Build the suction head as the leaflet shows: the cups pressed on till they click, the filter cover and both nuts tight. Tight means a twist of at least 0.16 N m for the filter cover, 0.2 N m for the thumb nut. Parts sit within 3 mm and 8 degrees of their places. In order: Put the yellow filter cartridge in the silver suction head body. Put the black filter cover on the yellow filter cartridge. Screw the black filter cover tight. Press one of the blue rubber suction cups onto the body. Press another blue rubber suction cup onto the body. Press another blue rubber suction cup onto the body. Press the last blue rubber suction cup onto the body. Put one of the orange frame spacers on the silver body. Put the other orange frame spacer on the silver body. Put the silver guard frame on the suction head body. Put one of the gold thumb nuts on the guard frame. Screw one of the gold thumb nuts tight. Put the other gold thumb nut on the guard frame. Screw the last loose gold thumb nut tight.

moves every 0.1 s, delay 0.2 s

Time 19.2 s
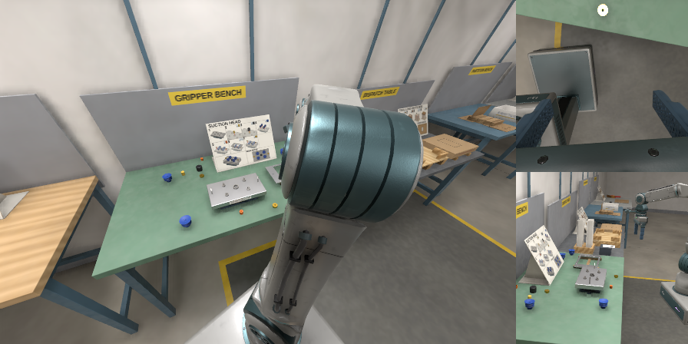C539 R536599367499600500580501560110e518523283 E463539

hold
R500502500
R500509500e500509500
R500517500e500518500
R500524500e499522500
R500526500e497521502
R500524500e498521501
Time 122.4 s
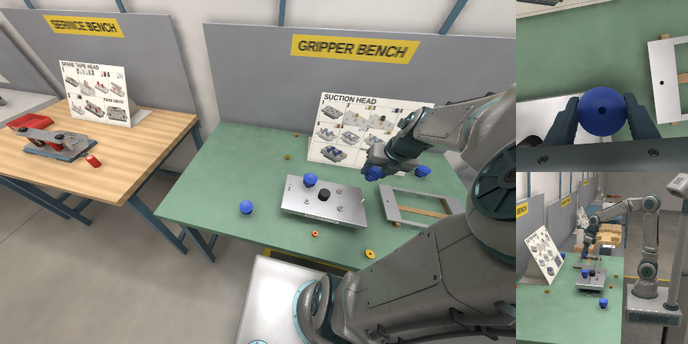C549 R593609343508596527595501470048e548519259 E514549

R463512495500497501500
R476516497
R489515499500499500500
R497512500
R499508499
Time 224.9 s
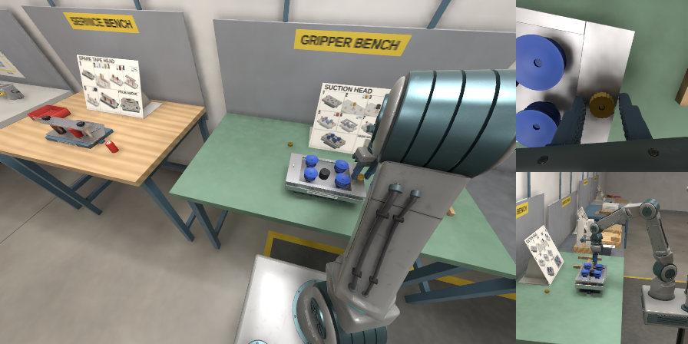C549 R594623351499600500599501512036e546525288 E514549

R500500500500447500500
R500500500500447500500
R500500500500448500500e503500498
R501500500500448500500
R500500500500447500500
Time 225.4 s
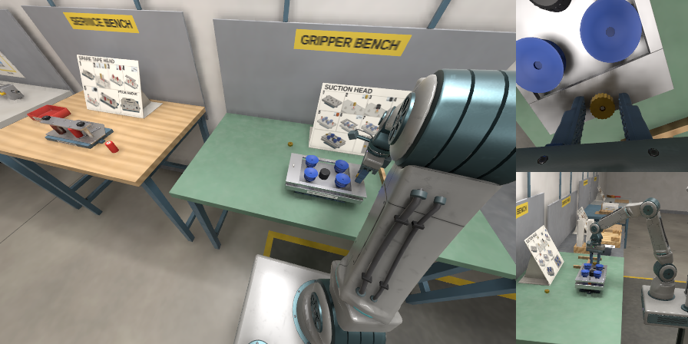C549 R594623351499600499546501589036e550525285 E514549

R500499500500447500500
R500499500500451500500
R500499500500469500500
hold
hold
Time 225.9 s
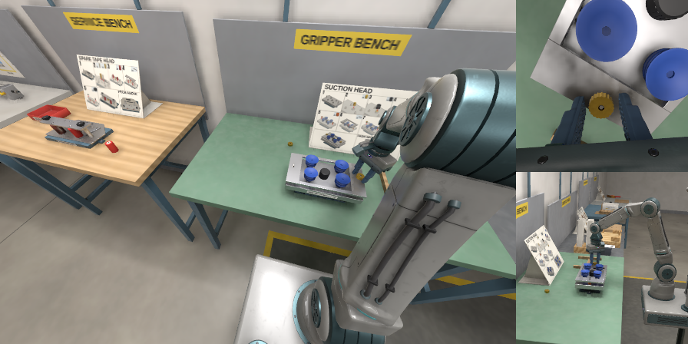C549 R594622351500600499454501589036e552524284 E514549

hold
R500501500500500500464
hold
hold
hold
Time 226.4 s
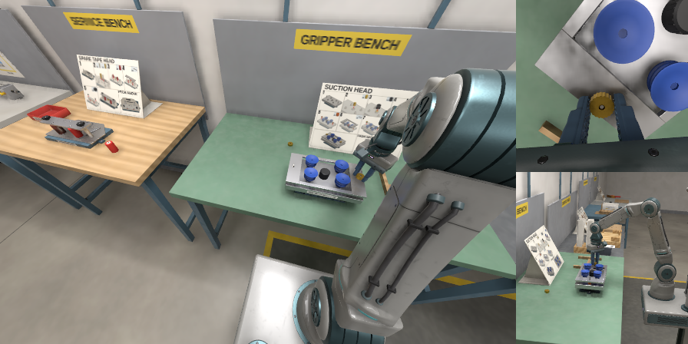C549 R594622350500600499445501584026e553524284 E514549

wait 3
R500501500501503500500
R500501500501516500500
R500501500500529500500
R500501500500536500500
R500501500500538500500
R500501500500538500500e494501505
